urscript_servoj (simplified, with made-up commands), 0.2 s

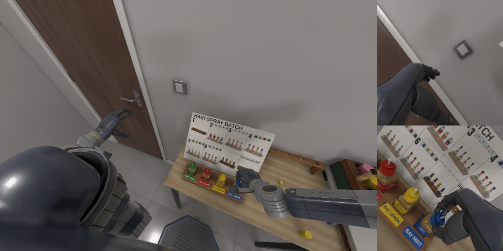R joints 35 89 -140 119 11 -52 111, 382 -117 107, 0 0 -100, 96 29 0, 21, tips 14 29 124, 24 65 125, 6 66 125, -10 41 57, -22 41 52. L joints 95 6 -18 114 78 -81 -58, 365 452 293, 71 1 -71, -71 -1 -71, 96, tips 15 12 123, 21 -106 124, 4 -106 125, -13 -107 122, -28 -104 102. Torso joints 734. Base. Camera 105 30 733, 62 26 -74, 39 -92 0
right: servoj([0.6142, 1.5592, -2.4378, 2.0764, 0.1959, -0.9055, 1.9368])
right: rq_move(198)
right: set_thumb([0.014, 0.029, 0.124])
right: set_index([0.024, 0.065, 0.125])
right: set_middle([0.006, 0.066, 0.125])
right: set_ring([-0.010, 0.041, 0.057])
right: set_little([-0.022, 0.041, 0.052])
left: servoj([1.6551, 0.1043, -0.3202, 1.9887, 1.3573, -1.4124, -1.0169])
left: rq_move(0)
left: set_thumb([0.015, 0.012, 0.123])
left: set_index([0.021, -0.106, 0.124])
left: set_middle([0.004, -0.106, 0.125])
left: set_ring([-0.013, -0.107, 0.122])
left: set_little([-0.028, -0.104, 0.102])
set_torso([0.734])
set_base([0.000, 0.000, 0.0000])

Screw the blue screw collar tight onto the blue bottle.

right: servoj([0.5189, 1.3852, -2.2791, 2.0470, 0.4075, -1.3677, 2.1414])
right: rq_move(237)
right: set_thumb([0.017, 0.046, 0.118])
right: set_index([0.023, 0.055, 0.122])
right: set_middle([0.005, 0.057, 0.121])
right: set_ring([-0.010, 0.042, 0.056])
right: set_little([-0.021, 0.042, 0.051])
left: servoj([1.6540, 0.1089, -0.3208, 1.9906, 1.3564, -1.4115, -1.0100])
set_torso([0.732])
set_base([0.000, 0.000, -0.0001])
